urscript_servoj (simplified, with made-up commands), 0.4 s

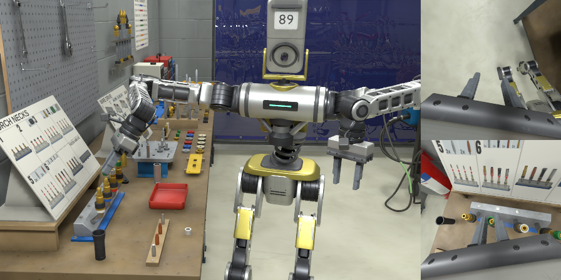R joints 119 75 -120 108 -119 83 88, 468 -468 175, 35 -46 -82, -80 -61 0, 17. L joints 127 54 -121 119 -72 80 30, 375 223 182, 0 0 -100, -46 -89 0, 47. Torso joints 376. Base. Camera 1493 156 618, -92 -27 -29, -28 96 1
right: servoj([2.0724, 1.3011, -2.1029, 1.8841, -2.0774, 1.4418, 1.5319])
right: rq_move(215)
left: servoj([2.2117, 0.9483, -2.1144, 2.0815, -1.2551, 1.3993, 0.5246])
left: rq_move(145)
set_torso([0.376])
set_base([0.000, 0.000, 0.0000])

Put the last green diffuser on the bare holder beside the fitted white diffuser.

right: servoj([2.0462, 1.2986, -2.1099, 1.8844, -2.0947, 1.4193, 1.5515])
right: rq_move(232)
left: servoj([2.2121, 0.9480, -2.1144, 2.0821, -1.2555, 1.3995, 0.5254])
set_base([0.000, 0.000, 0.0002])
